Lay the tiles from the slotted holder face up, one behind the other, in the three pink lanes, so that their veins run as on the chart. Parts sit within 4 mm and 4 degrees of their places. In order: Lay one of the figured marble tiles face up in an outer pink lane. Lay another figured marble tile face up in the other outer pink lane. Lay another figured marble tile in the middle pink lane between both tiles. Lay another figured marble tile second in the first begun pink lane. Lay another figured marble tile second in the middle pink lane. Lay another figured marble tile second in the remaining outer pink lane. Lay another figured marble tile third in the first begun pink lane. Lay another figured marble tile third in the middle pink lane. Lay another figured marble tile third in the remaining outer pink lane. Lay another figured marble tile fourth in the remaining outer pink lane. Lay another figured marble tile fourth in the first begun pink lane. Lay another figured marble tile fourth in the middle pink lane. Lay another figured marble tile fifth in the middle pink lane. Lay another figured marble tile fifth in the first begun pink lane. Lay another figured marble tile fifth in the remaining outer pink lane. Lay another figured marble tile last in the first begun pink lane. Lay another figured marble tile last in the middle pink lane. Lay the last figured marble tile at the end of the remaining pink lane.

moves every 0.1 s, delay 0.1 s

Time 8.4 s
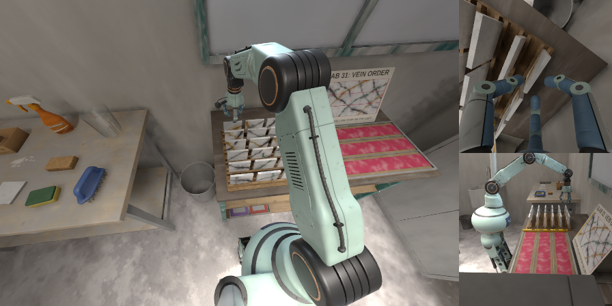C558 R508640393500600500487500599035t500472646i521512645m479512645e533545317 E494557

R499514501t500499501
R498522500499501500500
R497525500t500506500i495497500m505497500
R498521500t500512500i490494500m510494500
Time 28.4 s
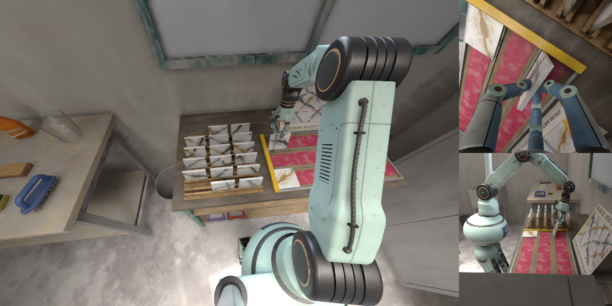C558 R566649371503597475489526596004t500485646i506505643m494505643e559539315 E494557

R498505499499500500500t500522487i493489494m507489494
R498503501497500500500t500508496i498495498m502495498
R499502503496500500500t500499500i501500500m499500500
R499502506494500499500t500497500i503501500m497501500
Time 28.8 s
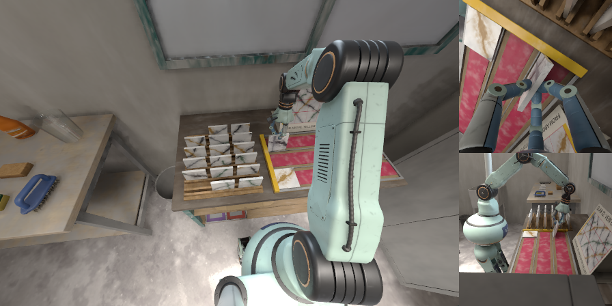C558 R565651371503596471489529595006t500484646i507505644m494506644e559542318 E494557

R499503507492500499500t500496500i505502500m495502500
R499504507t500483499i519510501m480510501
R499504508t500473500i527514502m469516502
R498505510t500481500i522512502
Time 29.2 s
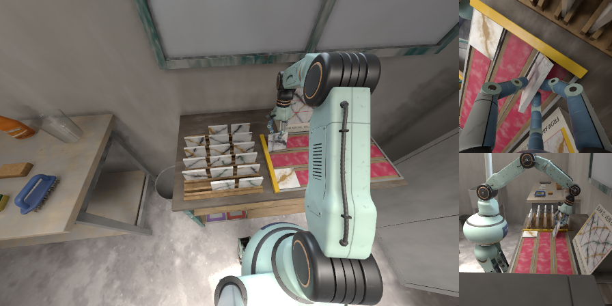C558 R564652374504593464489536593041t500467646i522513645m478514645e558548322 E494557

R498508512t500492500m480510500
R498512511i505503501m488505500
R498515508i503501501
R499518506m497500500
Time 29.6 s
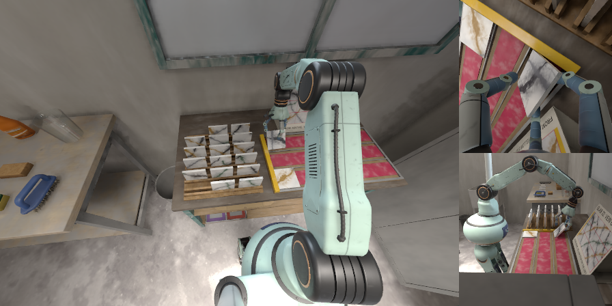C558 R563657378504593464489536593071t500459646i535521647m457525646e558555326 E494557

R499518506m501498500
R500516505m503497501
R500513503m504496501
R500509504m505496501
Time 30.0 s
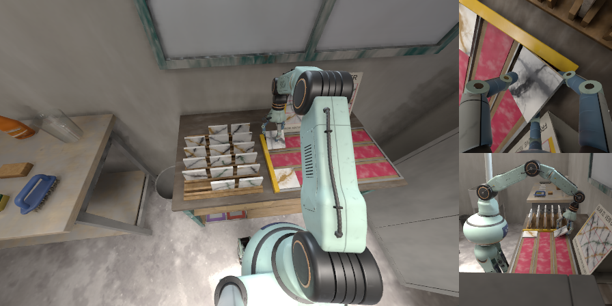C558 R563665381504593464489536593071t500459646i536521647m459523647e558561329 E494557

R500505506i500498499m506496500
R500501508
R499500507i499498500m504499500
R499499506i499499500m503499500
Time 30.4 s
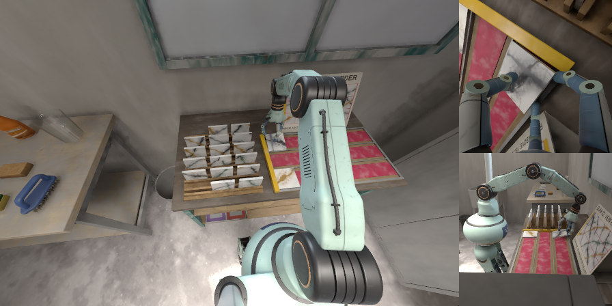C558 R563666384504593464489536593067t500459646i536520646m464521647e558565330 E494557

R499499506
R499501506i500501500m501500500
R499501506m499500500
R500500501
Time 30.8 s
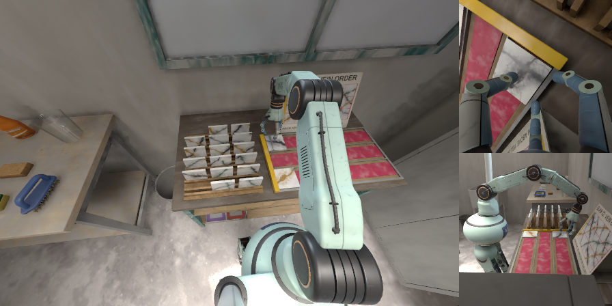C558 R563666386504593464489536593065t500459646i535520646m465520647e558567331 E494557

R501499496m499500500
R501499494
R500500494
R500500495
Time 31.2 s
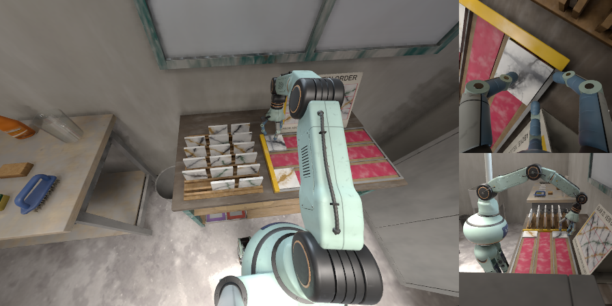C558 R563665384504593465489536593066t500459646i535520646m465520647e558565330 E494557

R500499496
hold
R500500499
hold
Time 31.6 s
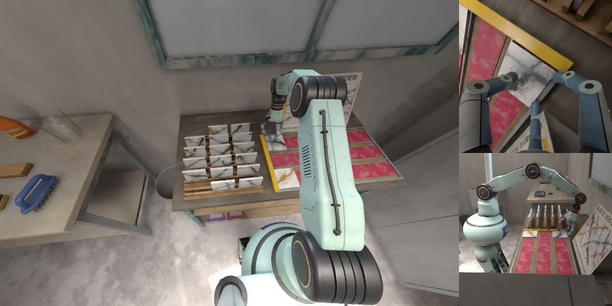C558 R563665383504593465489536593066t500459646i535520646m465520647e558564330 E494557

hold
R501493502
R502487504i499500500m501500500
R504487499501501502500t500504500i495497499m506497499
R509490492504501505500i496498500m504498500
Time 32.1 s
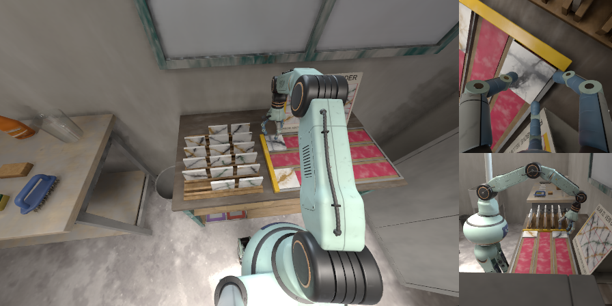C558 R564661384503594465489535593063t500460646i534520646m466520647e559561329 E494557

R522494480509502510500t500504500i497498500
R531500470512503515500t500506499i493496499m507496499
R529507471512502514500t500503500i498498500m502499500
R521513479509502511500t500506499i492495498m508495498
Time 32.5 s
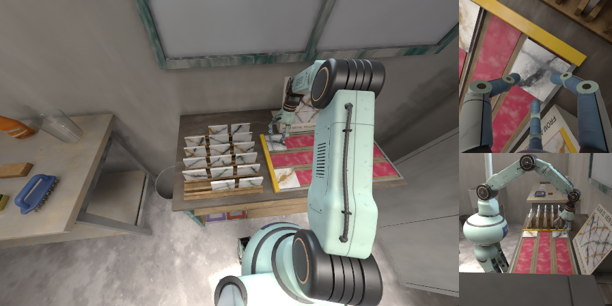C558 R573661375486597478488520597052t500465646i529517646m471517646e570546320 E494557

R510514490505501506500t500499501i501500501m500500501
R502512497t500499501m498501501
R495506500
R492501499
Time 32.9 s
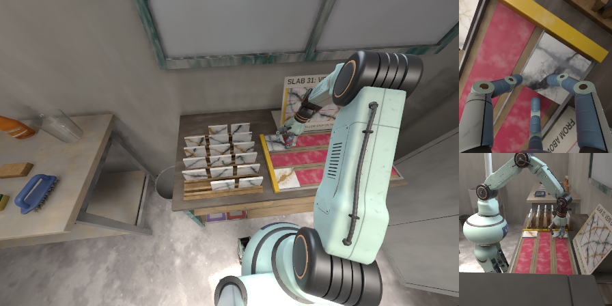C558 R576666371479597485488513598050t500466647i528516646m472516647e573546319 E494557

R492500499i501501500
R493500499
R494500500
R495500500
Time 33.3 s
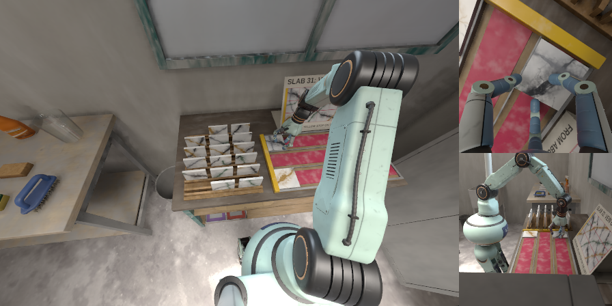C558 R573666371479597485488513598053t500466647i529517647m469517647e571546319 E494557

Rm502501500
hold
Rm503501499
Rm504500499
R499500500
R501494501m505500499
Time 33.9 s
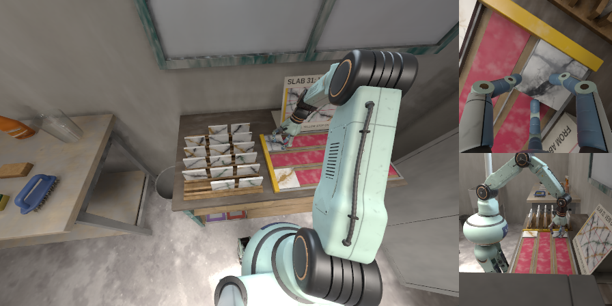C558 R572666371479597485488513598053t500466647i529517647m469517647e571545319 E494557

R502487502t500501500i499499500m503500500
R500487501t500505499i494497499m506497499
R496489498t500508498i490494497m508495498
R488486491500500499500t500503500i497499500m502498500
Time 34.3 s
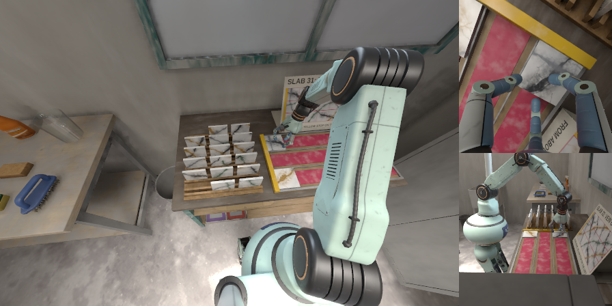C558 R572661371479597485488513598042t500470646i525514646m475515646e570543317 E494557

R479481482501500498500t500504499i496497499m504497499
R469478473502500497500t500498501i503501501m498501501
R461477467502500497500t500503499i497498499m503498499
R456476464502500497500t500499501i502501501m498501501
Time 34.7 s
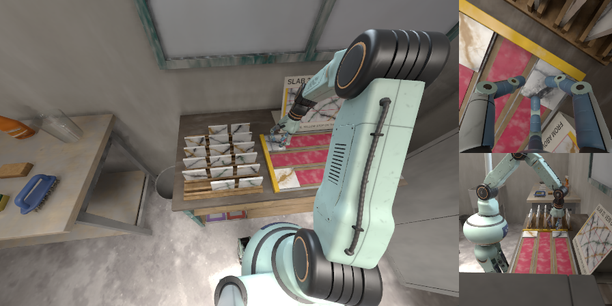C558 R559652360483598488488510599038t500472646i523513645m477513646e562529306 E494557

R454476463502500497500i502501501
R453477463502500497500
R454479463502500497500
R453484462502500497500
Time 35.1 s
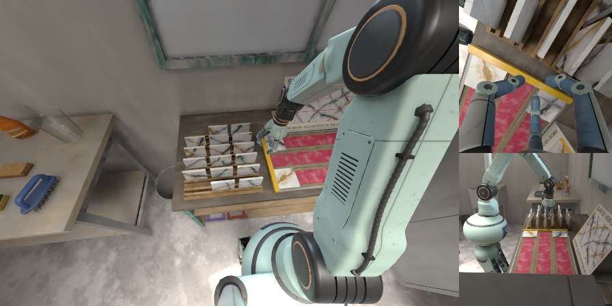C558 R542643346488599492489507599041t500471647i525514646m476514646e552517289 E494557

R452488461502500497500
R452493460502499496500
R451496459502499496500
R451499460502500497500
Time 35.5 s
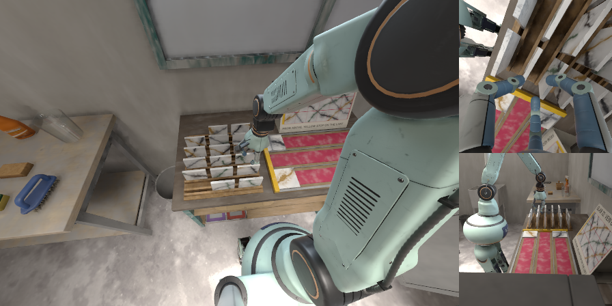C558 R521639328495600496488503599041t500471647i525514646m475514646e544511275 E494557

R452500463502500498500
R458502467501500498500
R465503472501500498500
R477504483
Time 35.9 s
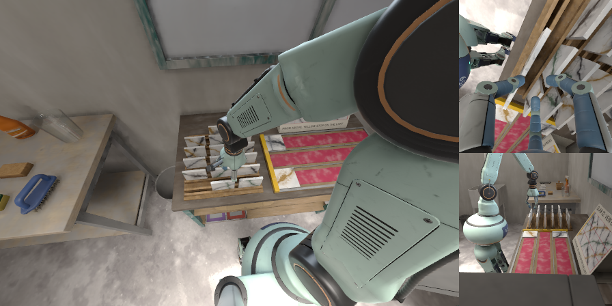C558 R502639312499600500488500599041t500471647i525514646m475514646e538510269 E494557

R486504491500500500500
R494503497
hold
hold
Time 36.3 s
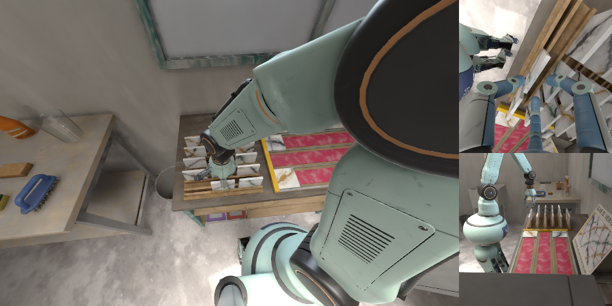C558 R497640309500600500488500599041t500471647i525514646m475514646e536510269 E494557

hold
R498507500
R497515501
R498522501
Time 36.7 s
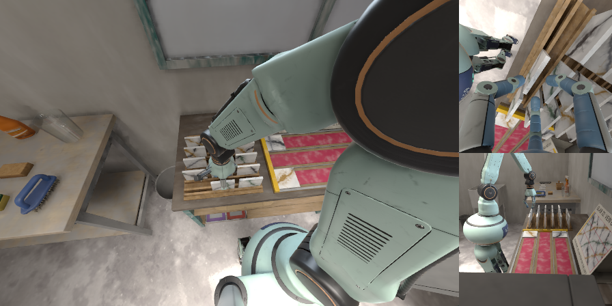C558 R496643309500600500488500599041t500471647i525514646m475514646e534511272 E494557

R498525501t500506500i495498500m505497500
R498519501t500512500i490495500m510494500
R499511500t500512500i490494500m510494500
R500504500t500512500i490494500m510494500
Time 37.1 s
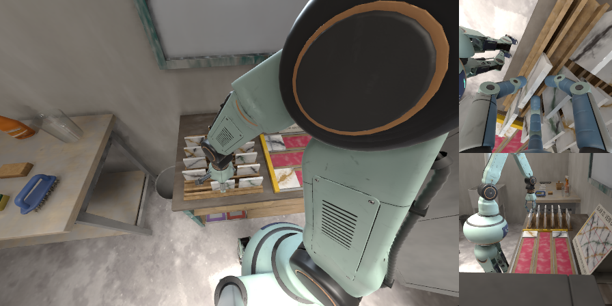C558 R496651309500600500488500599027t500479647i519511647m481511647e529515277 E494557

Rt500503499i497498499m503498499
R500500500t500510495i487493493m513493493
Rt500518489i478487485m522487485
R500499500t500523486i475484481m525484481
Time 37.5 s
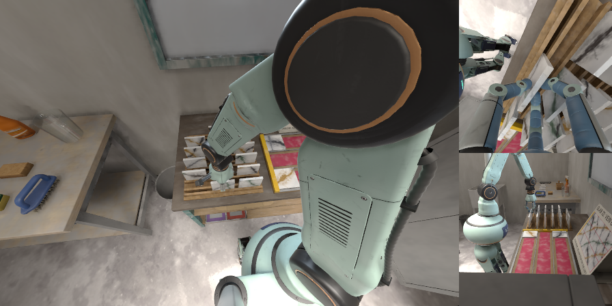C558 R496652309500600500488500599010t500485646i510507644m490507644e528515277 E494557

R500495500t500523485i483486486m517485485
R500489499t500525485i484486487m516485486
R500478499i485485487
R500465500m515484486
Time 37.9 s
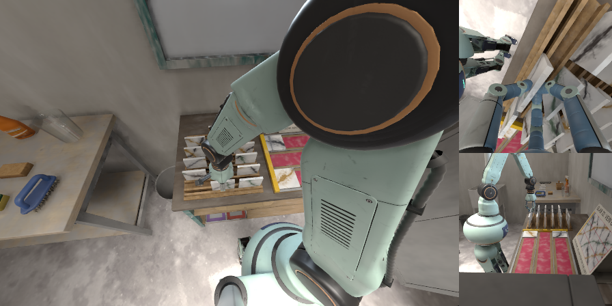C558 R496647309500600500488500599004t500486645i506506642m494506643e532513274 E494557

R500453501t500524486i485484487
R503447503500499499500
R511450506500495499500i486483487m514483486
R521459510499489498500
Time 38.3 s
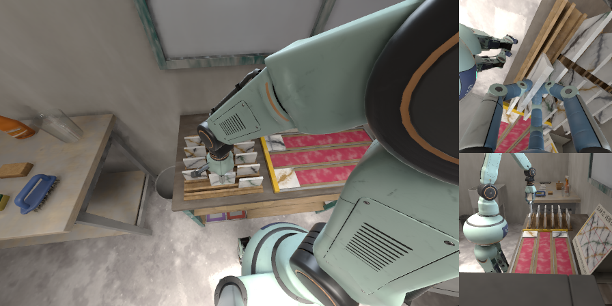C558 R497628310500600501487499599004t500486646i505506643m494506643e543507262 E494557

R534473516499482496500
R545487522499476495500t500524485i488483488m514483487
R553498526499472495500
R557506528499469494500m513482487
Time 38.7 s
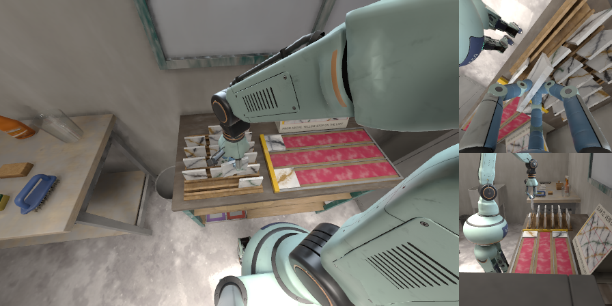C558 R516619319505600500453502588004t500486646i506506643m494506643e550506258 E494557

R558513528498469493500
R557517527498470493500t500525484i489483488m512482488
R557520527498470493500
R557521528497469493500i490482489m511482488
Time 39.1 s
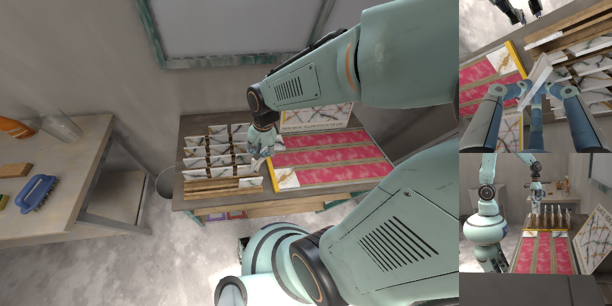C558 R541626331513599501419510558004t500486646i506506643m494506643e550507266 E494557

R556520528496469493500
R555520526496470494500
R555521525495471494500i491482490m510481489
R552521523495473493500t500523486i480487483m520486483
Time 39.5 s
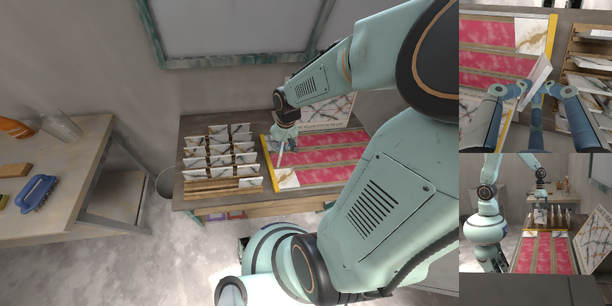C558 R563634342519598502404518521004t500486646i506506643m494506643e554512280 E494557

R541522520496478494500
R530522515497484496500
R518517508499490497500
R508512502i481486484
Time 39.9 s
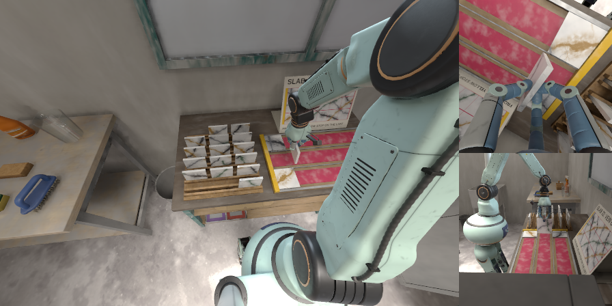C558 R579643349525597502404525491004t500486646i505506643m495506643e558517291 E494557

R502506499
hold
hold
R502504500497499498500
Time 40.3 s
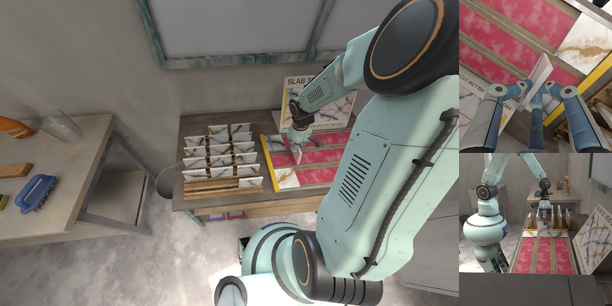C558 R580645349526597503404526490004t500486646i505506643m495506643e559518292 E494557

R504508500495498496500
R503510501496499497500
R501508502
R501505503
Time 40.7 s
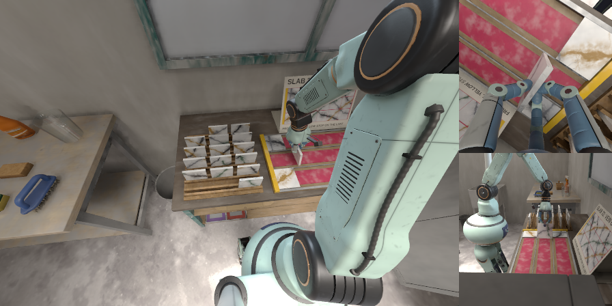C558 R581649350529596498405529487004t500486646i505506643m495506643e559521296 E494557

R501502503501500500500
R502503499504500500500
R501505494507500500500t500518490i485489488m515489488
R498504494506500497500t500506497i495496496m505496496
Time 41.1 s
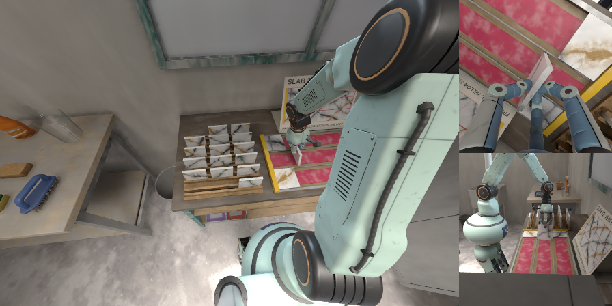C558 R582650350529596502405529488004t500486646i505506643m495506643e559521296 E494557

R494503498503500493500t500499500i501500500m499500500
R491504500501500489500t500497500i503501500m497501500
R489505500501500488500t500495499i504502500m496502500
R490504500501500492500t500483500i516508502m483508502
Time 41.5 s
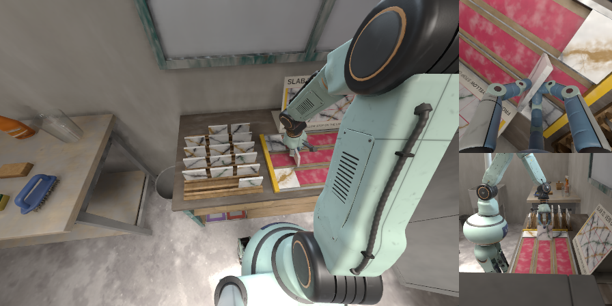C558 R579652349542590507410543490011t500482646i508508643m492508643e554522298 E494557

R492503499500500498500t500478500i525512503m475512503
R491505499499500501500t500484501i521509503m479510503
R489508500499501502500i515506501m486506501
R489513500i508503501m491503501
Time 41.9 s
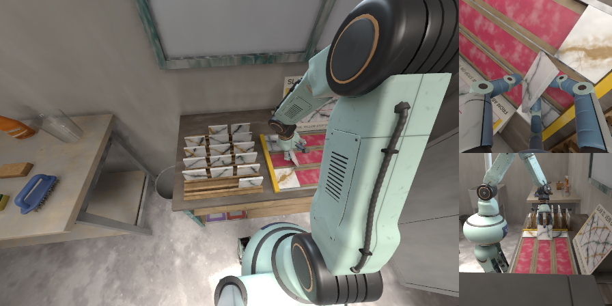C558 R575655349543590506411544490057t500462647i531519646m469519646e551524300 E494557

R490517500499501501500i506502501
R494519500499500501500
R496519499i502499500m498499500
R497516499i500498500
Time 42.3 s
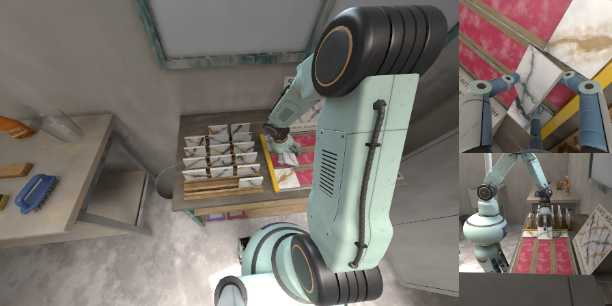C558 R571663348542590505410543490065t500462647i536521647m464521647e549529306 E494557

R498512499m500498500
R496508499i499498500m501498500
R493505499i498498500m502498500
R493502499m502498500
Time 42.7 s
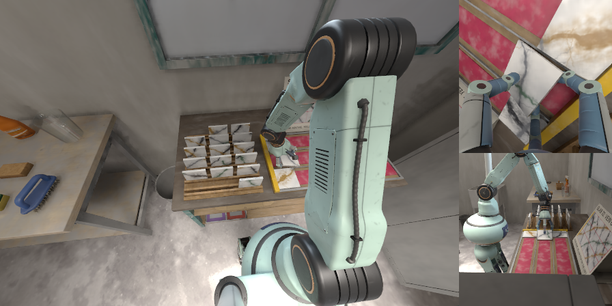C558 R570667348542590505410543490064t500462647i536520647m464520647e547531308 E494557

R494500499i498498500m502498500
R494500499i498498500m502498500
R493500499i498499499m502499499
R493500499m502499499
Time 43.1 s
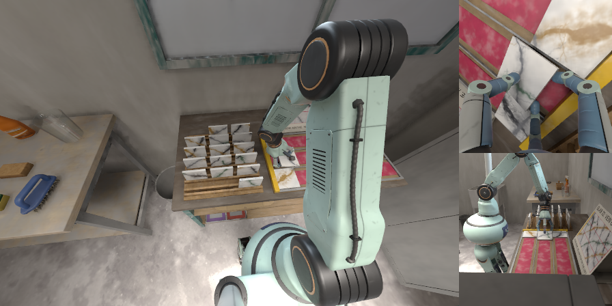C558 R567667348542590505410543490061t500462647i533519647m466519647e546531308 E494557

R494499499
R497496500i500501500m500501500
R501492500500500502500
R507490500499500507500
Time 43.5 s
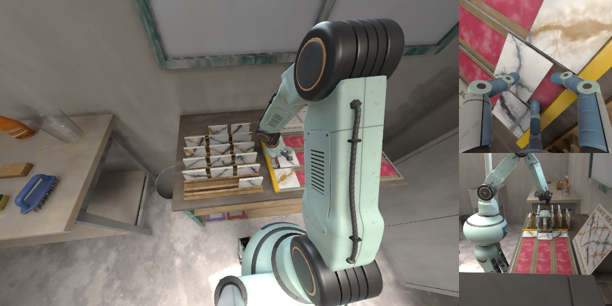C558 R565665347541591505410542490059t500462647i532518646m468518646e546530306 E494557

R514490501498500513500
R521494502497500518500
R526498503497500522500
R529499504498500523500
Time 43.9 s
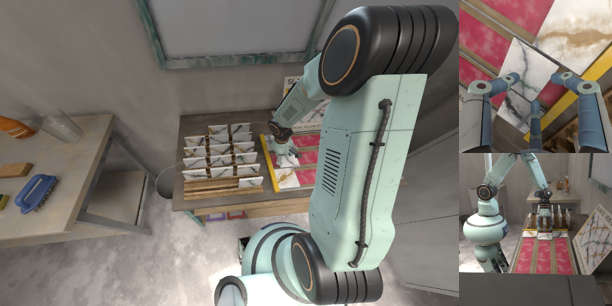C558 R571663348521598501403521489059t500462647i532519646m468519646e559526303 E494557

R530499504498500524500
R529500504498500524500
R525504504499500521500
R518507503499500515500
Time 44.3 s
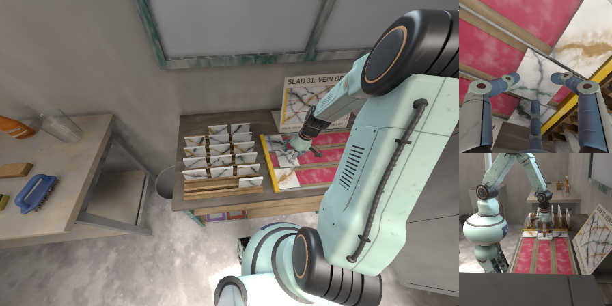C558 R583663350487599498401487489059t500462647i532519646m468519646e576530304 E494557

R509509501499499508500
R500508500500499503500
R492504499
R488501498
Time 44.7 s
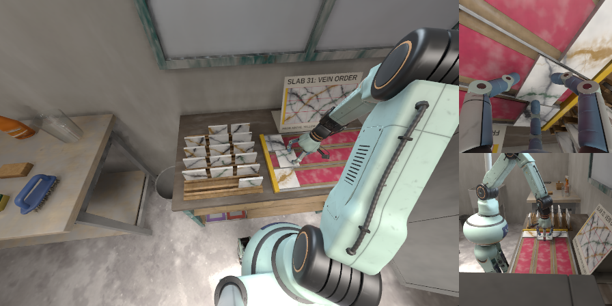C558 R586666350476597497404476489059t500462647i532519646m468519646e579534307 E494557

R486500498
R485500499
R484501499
R485500498
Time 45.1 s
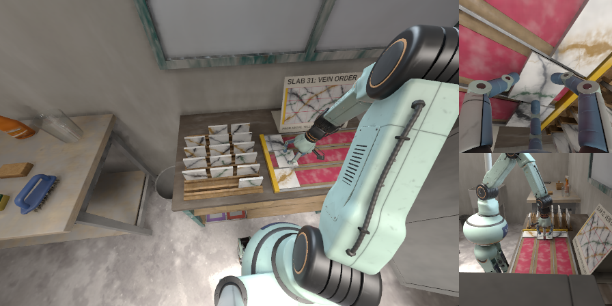C558 R579666349476597497403476489060t500461647i532519646m468519646e576532307 E494557

R486500498
R489500499t500502499
R492500499
R495500499
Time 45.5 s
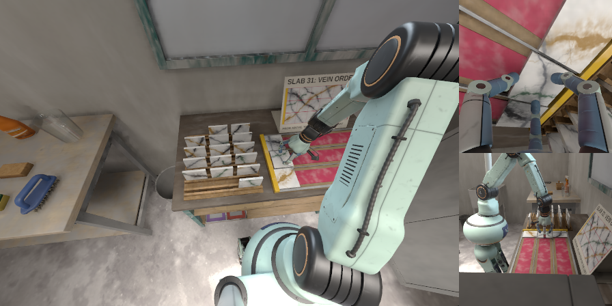C558 R574666349477597497403476489060t500461647i532519646m468519646e573532307 E494557

Rt500502500
hold
hold
R501494500t500502500
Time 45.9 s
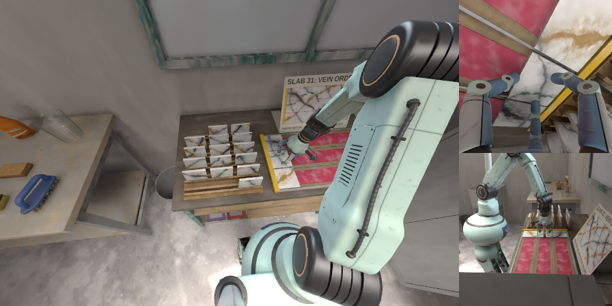C558 R573666348476597497404476489059t500462646i532519646m468519646e573531306 E494557

R502487501t500501500i498498500m503498500
R501486500500501500500t500505499i494496499m506496499
R497488499499502500500t500507498i491495498m509495498
R487484499499505499500t500504500i496498500m503498500
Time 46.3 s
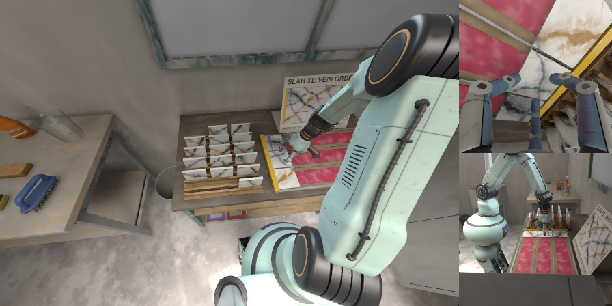C558 R573661348476597497403476491048t500467646i527516645m473516645e572528303 E494557

R476478498498509498500t500503501i498499501m502499501
R463471496497514498500t500502501
R453467494496519497500t500501500i499499500
R447469494496521496500t500507498i490494497m510495497
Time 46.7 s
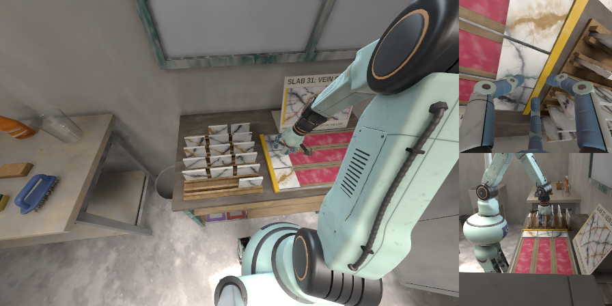C558 R558649347480598498403480512044t500470646i526515646m474515646e562520294 E494557

R444474493496522497500t500503499i496498499m504498499
R442482493495523497500t500507498i492495497m509495497
R440489494495525497500t500497502i505503502m496502502
R437495496496526497500t500497502i505503502
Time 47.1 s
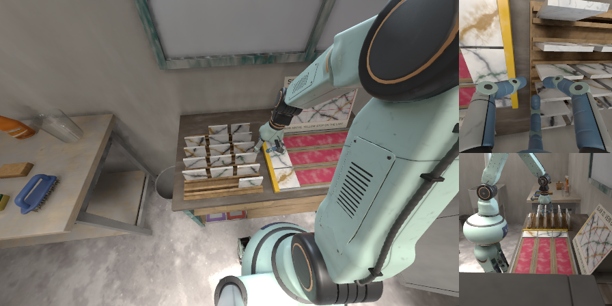C558 R533640344486599498412488546030t500475645i519511644m481511644e550515286 E494557

R435497496497526496500
R435499495497526496500
R436500494498526497500
R437500494498525497500
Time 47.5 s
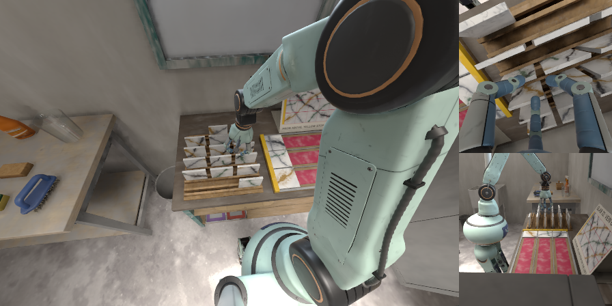C558 R505639341492600499436496576040t500472647i524514646m476514647e538516285 E494557

R435499495499526497500
R435500494499526497500
R437501493499525497500
R445503494500522498500
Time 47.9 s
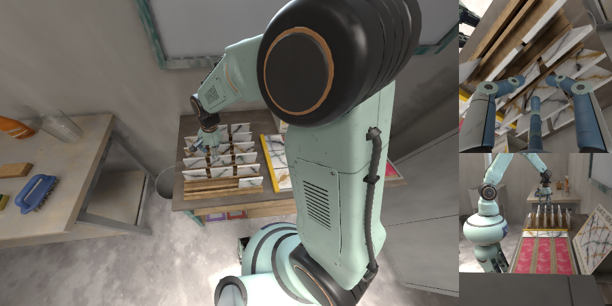C558 R477639338498600499469500595040t500472647i525514646m476514647e523522287 E494557

R455504495500518499500
R471504497500512499500
R484504499500507500500
R493502500
